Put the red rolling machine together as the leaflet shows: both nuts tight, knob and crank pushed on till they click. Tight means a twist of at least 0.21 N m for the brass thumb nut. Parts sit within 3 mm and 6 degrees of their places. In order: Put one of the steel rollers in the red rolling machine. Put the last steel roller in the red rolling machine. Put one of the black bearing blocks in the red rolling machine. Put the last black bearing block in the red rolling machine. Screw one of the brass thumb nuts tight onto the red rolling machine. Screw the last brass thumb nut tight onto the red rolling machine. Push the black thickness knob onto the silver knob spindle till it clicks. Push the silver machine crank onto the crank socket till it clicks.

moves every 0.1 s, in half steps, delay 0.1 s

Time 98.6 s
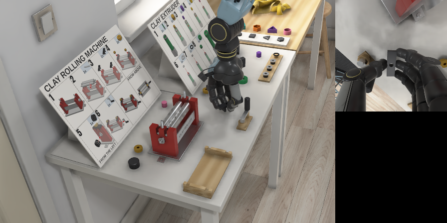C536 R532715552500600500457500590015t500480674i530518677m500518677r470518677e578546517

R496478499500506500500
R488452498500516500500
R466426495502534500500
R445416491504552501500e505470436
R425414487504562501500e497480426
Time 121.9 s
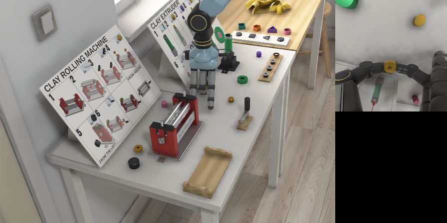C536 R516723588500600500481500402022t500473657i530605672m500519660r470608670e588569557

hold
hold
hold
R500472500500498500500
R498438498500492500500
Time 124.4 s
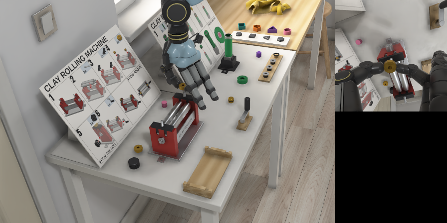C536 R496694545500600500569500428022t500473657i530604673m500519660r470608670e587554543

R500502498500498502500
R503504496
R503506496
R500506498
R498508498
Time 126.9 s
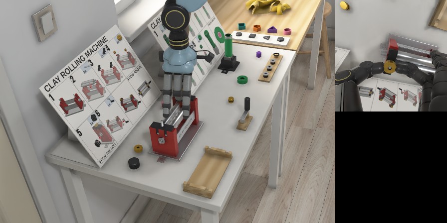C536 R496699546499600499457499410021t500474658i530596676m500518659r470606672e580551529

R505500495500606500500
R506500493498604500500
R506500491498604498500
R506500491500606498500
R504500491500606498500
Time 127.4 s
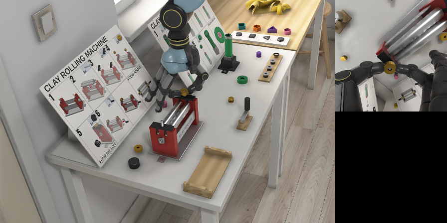C536 R496699546500600499403499475021t500474658i530596676m500518659r470608670e576550519

R504500491500604500500
R504500491500604500500
R502500488500604500500
R501500486500604498500
R501500486498604498500
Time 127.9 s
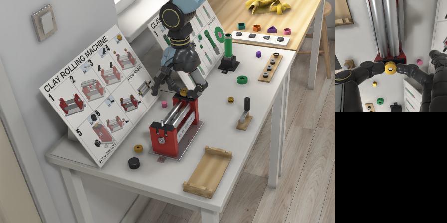C536 R497699546499600499425500566021t500475658i530596676m500519659r470608670e571550507

R499500485500602500500
R499500485500600500500
R499500485500600498500
R497500485498600498500
R497500485498600498500
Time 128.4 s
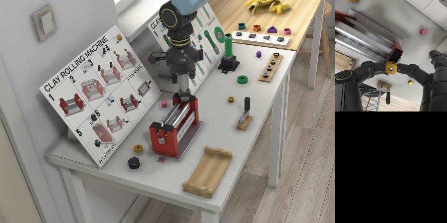C536 R497699546499600499509501600021t500477657i530596676m500521660r470608670e566552494

R495502487500600500500
R495502487500598500500t500506497i500499500m500485494
R495500487500596498500t500501499i500499500m500497499
R495502487498592498500t500499500i500501500m500499500
R494500489500560500500i500501500m500499500
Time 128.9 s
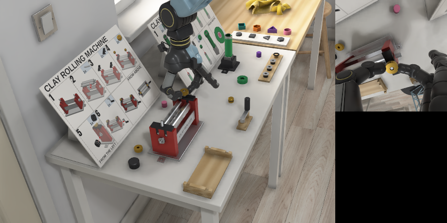C536 R497699545499600499588501547024t500477657i530595676m500525661r470608670e561558481

R497500493500524500500t500498500
Rt500497500m500497499
Rt500495500m500500498
Rt500492501i500513493m500504499r500507495
Rt500492501i500517490m500506499
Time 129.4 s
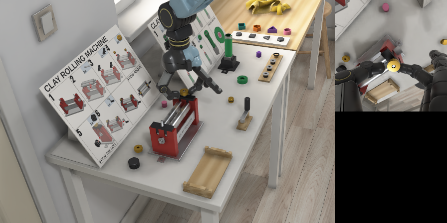C536 R497699544499600499593501537030t500474657i530596676m500527660r470608670e561559479

R500502500500500500500i500516490m500506499r500506495
Ri500515489m500503499r500506495
R502500500500496500500t500500501i500513490m500498500
R505502503500466500500t500501500r500508494
R509502508500430500500i500505496
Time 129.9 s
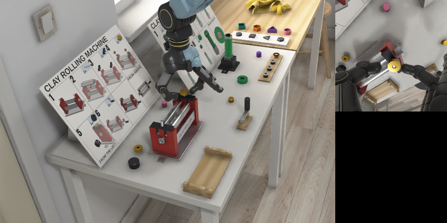C536 R497699544499600499589501546040t500468658i530622659m500531660r470615665e561558480

R508502510500410500500r500505496
R503500505502404500500i500501499r500505496
R500500500502400502500r500505496
R498500500500400502500r500505495
R500498502500400500500
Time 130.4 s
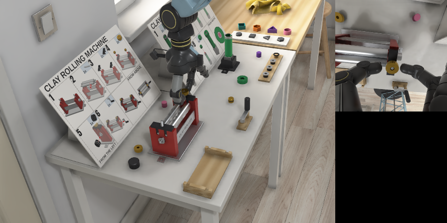C536 R498700546499600499521501598038t500468658i530624657m500530660r470622660e565553492

R500498500500400500500r500504496
R500500498500398500500
R500500502500396500500r500505496
R498500500500396502500r500505496
R500500500500396502500r500503497
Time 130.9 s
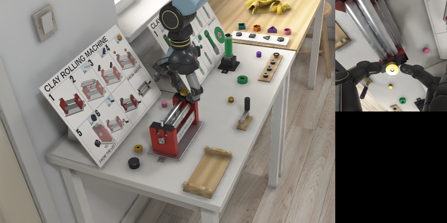C536 R497700546500600499440500580038t500468658i530624657m500530660r470623659e569551501

R502500500500396500500
R500500500500396500500
R498500500500398500500r500503497
R500500500500398500500
R500500500500396500500
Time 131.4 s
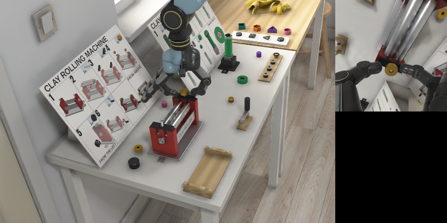C536 R497700545500600499400500497038t500468658i530624657m500530660r470622660e574550514

R500500500500396502500
R500500500500396502500
R502500500500396500500
R500500500500396500500
R500500500500398500500
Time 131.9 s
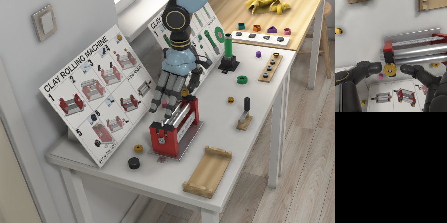C536 R497700545500600499455499411038t500468658i530624657m500530660r470622660e580551529

R500500500500398500500
R500500500500398500500
R500502500500400502500
R500502500500402502500
R500500500500402500500
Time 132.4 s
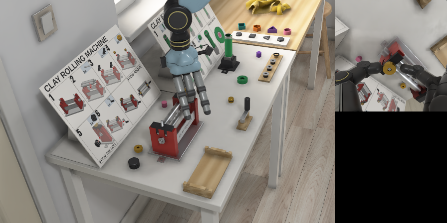C536 R497700545499600499545499411038t500468658i530624657m500530660r470622660e585555541

R500500500500402500500
R500500500500404502500
R502500500500404502500t500503500m500497500r500503497
R500502500500404500500t500507500m500494500
R500502500500412500500t500510500m500491500
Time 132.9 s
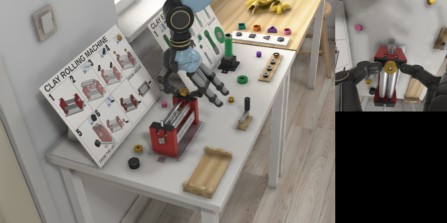C536 R497700545499600499596500471036t500469658i530624657m500528660r470622660e588560550

R500500500500446500500t500503500m500497500r500503497
R502500500500480500500t500502499i500498502m500495498r500502498
Rt500505496i500493506m500488494r500499501
R500500500t500511494i500493506m500481490r500495504
R500498500500508502500i500492506m500483492r500493505
